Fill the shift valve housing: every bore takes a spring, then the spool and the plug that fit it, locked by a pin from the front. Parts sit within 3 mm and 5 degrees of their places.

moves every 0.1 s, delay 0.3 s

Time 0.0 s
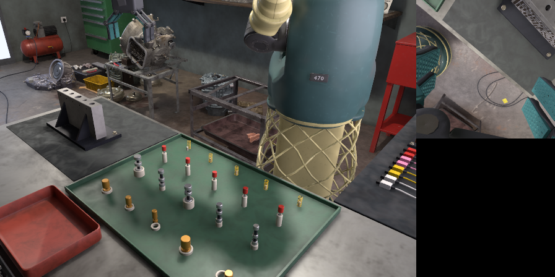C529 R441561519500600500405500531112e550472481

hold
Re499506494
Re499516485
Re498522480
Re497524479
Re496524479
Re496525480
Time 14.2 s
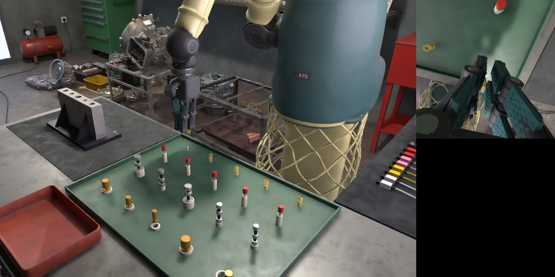C529 R484610471500600500426500567009e532454521

R496500502
R491498504
R483495507
R474491511
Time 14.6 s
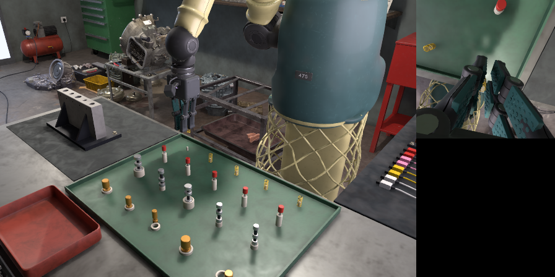C529 R484610471500600500426500567009e532454521

R466485514
R461479516
R458477517
R456476517
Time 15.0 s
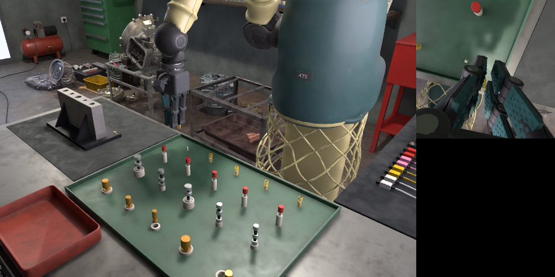C529 R475607475500600500426500567009e528453524

R455475518
R454474518
R454479520
R454488521
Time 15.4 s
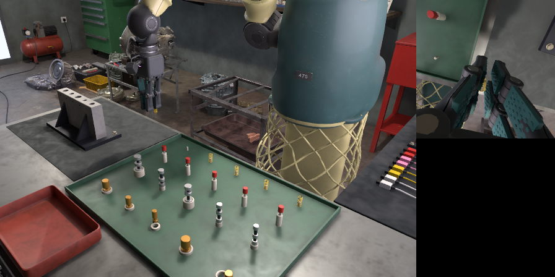C529 R456597482500600500426501567009e520451533

R453495521
R451498520e473509506
R450499519e472511505
R451499518e470512507
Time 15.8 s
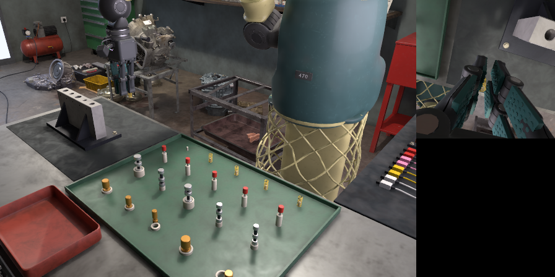C529 R436589491501600500426501567009e510450542

R451501519e469513509
R452502520
R451502519
R452500518
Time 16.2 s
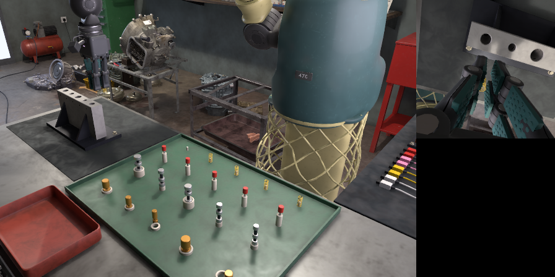C529 R414589499501600500426501567009e497455545

R457499517
R463499516
R470499513
R477500510
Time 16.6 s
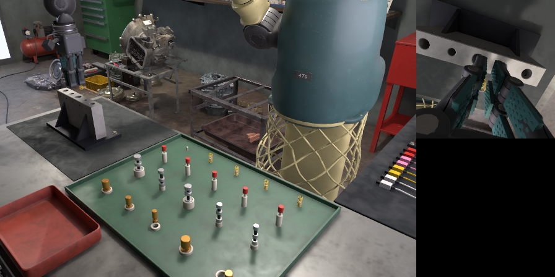C529 R393589508501600500426501567009e483462550

R484502507
R490503504
hold
R500501500
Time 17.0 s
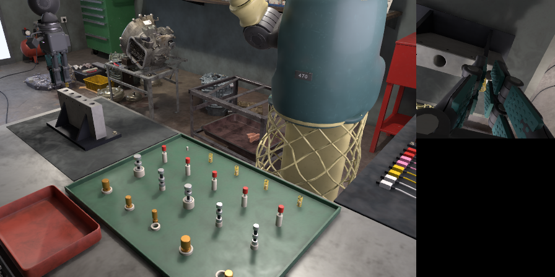C529 R380590513501600500426500567009e474467554

hold
hold
hold
hold
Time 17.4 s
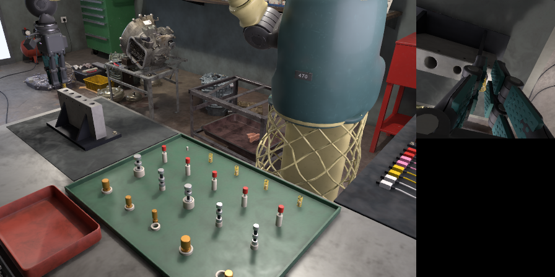C529 R378591514500600500426500567009e472469554

R501499499
R501498499
hold
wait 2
R501505500
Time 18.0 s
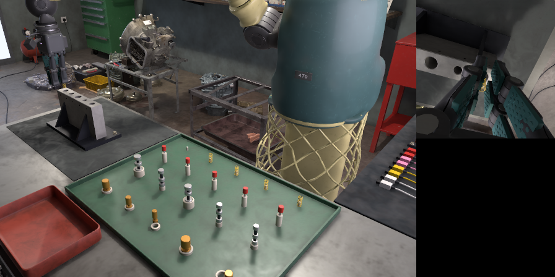C529 R379591514500600500426500567009e472469554

R501509501
R500510501
R500509500
R500508499
R501508499
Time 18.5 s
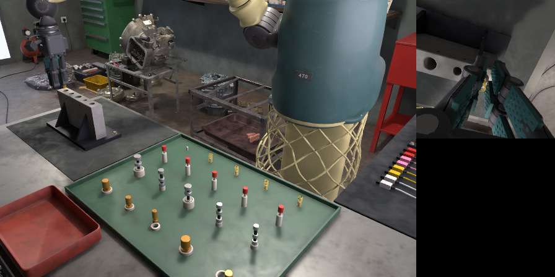C529 R379593514500600500426500567009e472469553

R501506500
R501504500
hold
hold
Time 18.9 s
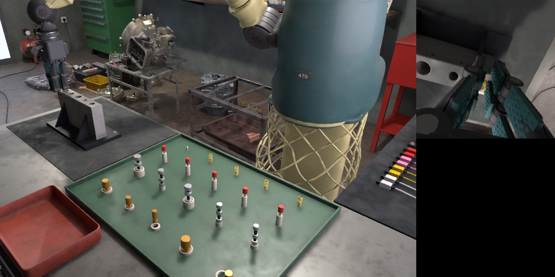C529 R378597514500600500426500567009e470471553

hold
R500500500500500500520
hold
hold
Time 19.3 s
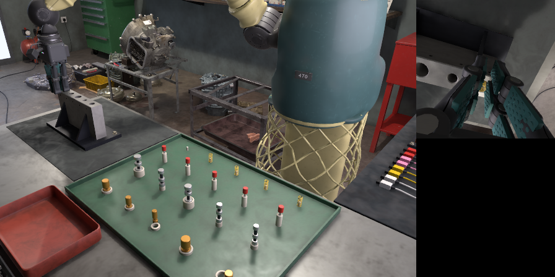C529 R378598514500600500426500567009e470472553

R501500500
R502496500
R504490500
R510486497
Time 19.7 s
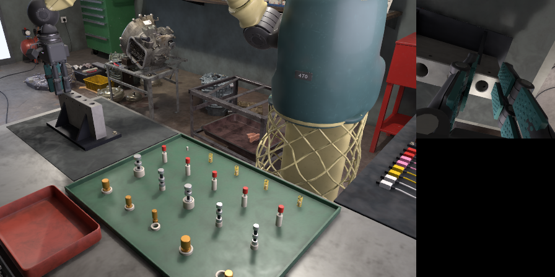C529 R378598514500600500426500567030e470472553

R518487493
R528491487
R538495481
R545497477
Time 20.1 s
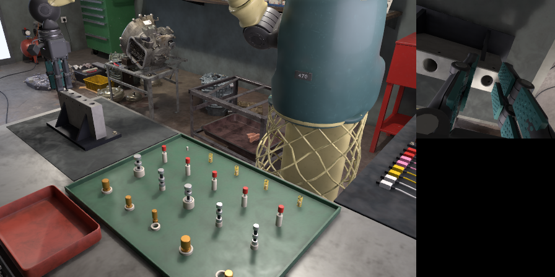C529 R381594513500600500426500567030e472469553

R548498475
R548499475
R547500475
R546501475
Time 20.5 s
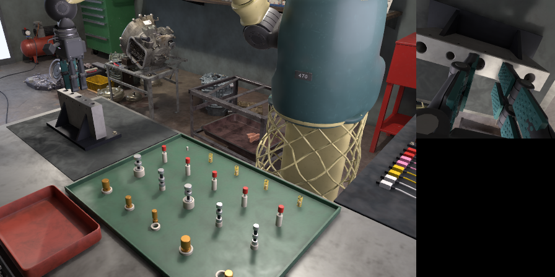C529 R398592505500600500426500567030e482463549

R548500474
R548499473e532491482
R548498473e533492483
R549500474
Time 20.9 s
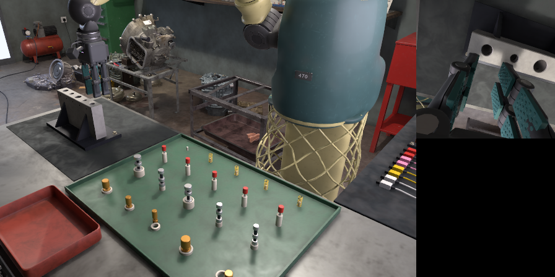C529 R418593494500600500426500567030e495457543

R548504475
R548509476
R548513477
R547514478
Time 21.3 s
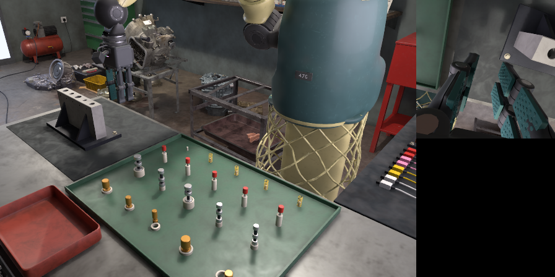C529 R440593482499600500426500567030e509454535

R545514479
R545515478
R547516476
R548516476
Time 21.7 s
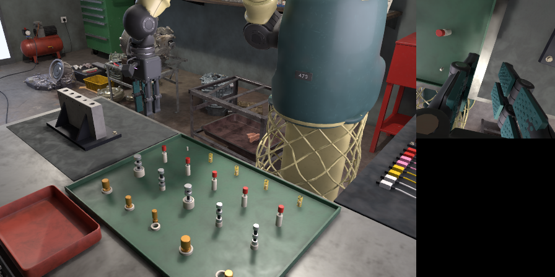C529 R460598472500600500426499567030e521453528

R547514477
R543513478
R540512479e524507483
R533514481e514507486
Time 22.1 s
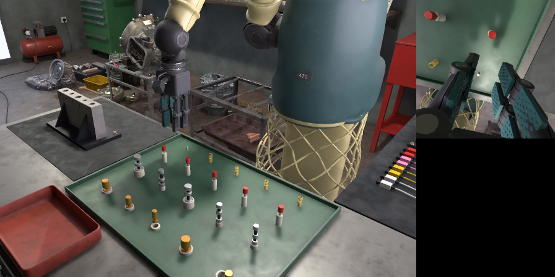C529 R481605462500600500426499567030e532455520

R526519485e497508489
R517521490e492509489
R510517494e494508490
R506510497
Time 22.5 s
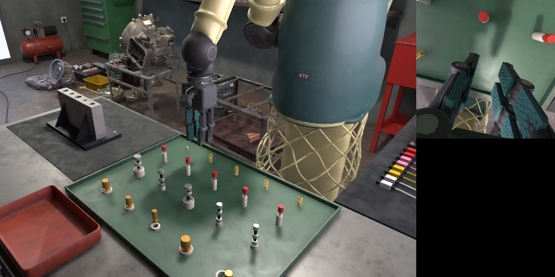C529 R497611453499600500426499567030e542458513

R503504499
R500501500
R498500501
hold
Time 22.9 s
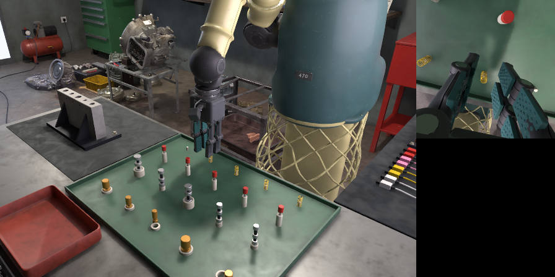C529 R501618451500600500426500567030e540461508

hold
R501505500
R501511501
R501514501
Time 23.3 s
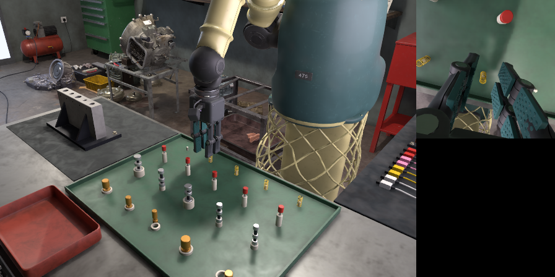C529 R501618451500600500426500567030e539462508

R500511501
R500507500
R500503500
R500501500
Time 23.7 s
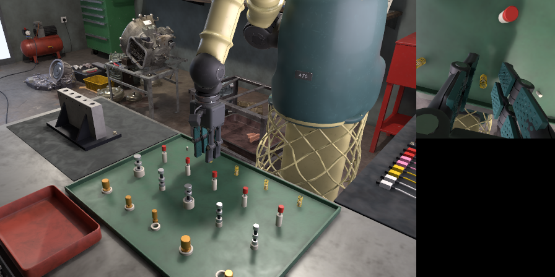C529 R501623451500600500426500567030e538464506

R500500501500500500478
hold
hold
hold
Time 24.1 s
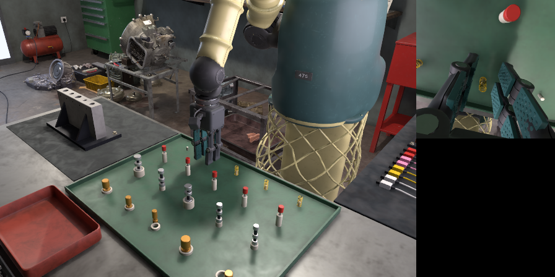C529 R501624451500600500426500567029e537465505

hold
R500495500500500500497
R500490500
R500482500
R501477500
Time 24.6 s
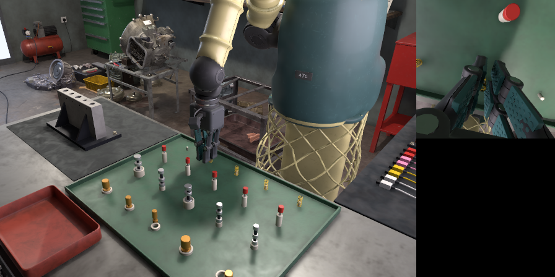C529 R501624451500600500426500567009e537465505

R501476500
R500480501
R499486501
R499493500
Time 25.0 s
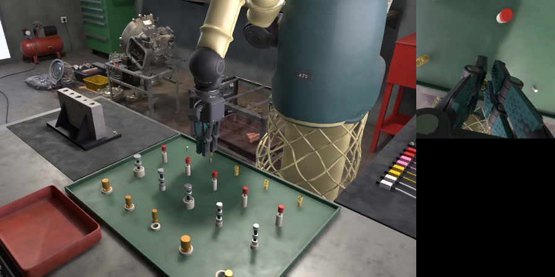C529 R501617451500600500426500567009e539461509

R500497500
hold
hold
hold
